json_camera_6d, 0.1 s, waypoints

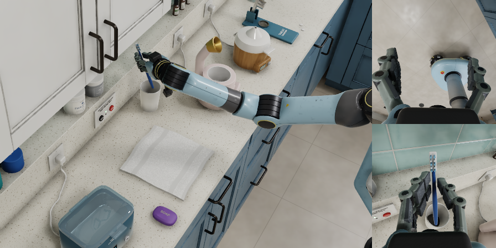R -148 -224 1868, -51 -36 78, 82 -49 30, 12. L 84 654 1412, -9 69 71, -27 -71 65, 104. Camera 1430, 9 -69 -71
{"right": {"position": [-0.148, -0.224, 1.868], "rotation": [-0.278, -0.790, -0.546, 0.815, -0.495, 0.300], "gripper": 0.012}, "left": {"position": [0.084, 0.654, 1.412], "rotation": [-0.960, 0.130, -0.250, -0.266, -0.707, 0.655], "gripper": 0.104}}

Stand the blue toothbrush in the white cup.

{"right": {"position": [-0.141, -0.263, 1.897], "rotation": [-0.128, -0.863, -0.489, 0.893, -0.315, 0.322], "gripper": 0.000}, "left": {"position": [0.084, 0.653, 1.412], "rotation": [-0.960, 0.130, -0.250, -0.266, -0.707, 0.655], "gripper": 0.104}}
